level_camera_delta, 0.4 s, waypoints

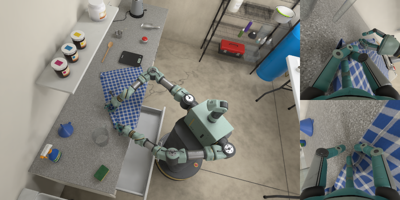R -212 1418 729, -67 72 -19, 69 69 20, 28, tips 0 -22 146, 20 9 146, -21 10 146. L -118 1407 575, -76 31 57, -14 -94 32, 16, tips 0 -10 140, 3 17 142, 20 -7 136. Camera 2348, 9 86 50, 99 -10 0

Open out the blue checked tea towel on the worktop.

R502506502500498500487t500508500i493498500m506499500 L499500500499500500529t500487488i466501473m510524481
